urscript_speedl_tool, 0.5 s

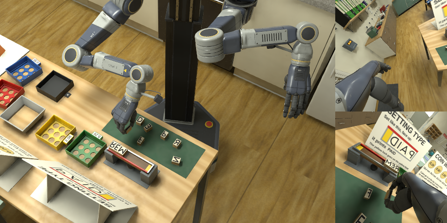R -140 1336 894, 0 100 0, -63 1 -78, 14, tips 15 26 124, 15 66 125, 7 44 70, -10 40 62, -21 40 56. L 414 1108 859, 0 100 0, 13 0 99, 96, tips 15 12 123, 21 -106 124, 4 -106 125, -13 -107 122, -28 -104 102. Base. Camera 1408, 1 81 59, 100 -1 0

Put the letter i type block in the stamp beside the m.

speedl(in_tool([0.093, 0.101, -0.085, 0.12, 0.00, -0.12]), a=5) # right
rq_move(253) # right
set_thumb([0.000, 0.000, 0.000]) # right
set_index([0.000, 0.000, 0.000]) # right
set_middle([0.000, 0.000, -0.007]) # right
set_ring([0.000, 0.002, -0.007]) # right
set_little([-0.001, 0.002, -0.006]) # right
speedl(in_tool([0.000, 0.000, 0.000, 0.00, 0.00, 0.00]), a=5) # left
rq_move(0) # left
set_thumb([0.000, 0.000, 0.000]) # left
set_index([0.000, 0.000, 0.000]) # left
set_middle([0.000, 0.000, 0.000]) # left
set_ring([0.000, 0.000, 0.000]) # left
set_little([0.000, 0.000, 0.000]) # left
set_base([0.000, 0.000, 0.000])
